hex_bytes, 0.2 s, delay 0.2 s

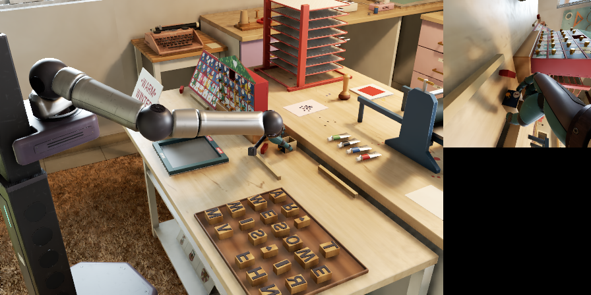R 192 758 1381, 61 72 33, -47 0 88, 37, tips 15 11 124, 15 82 126, 6 43 74, -10 40 66, -21 39 60. Base. Camera 788, -1 49 87, 100 3 0

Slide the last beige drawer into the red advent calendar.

800800800800800800B4B80081A8018007D1800800800800800800800800800800800800800
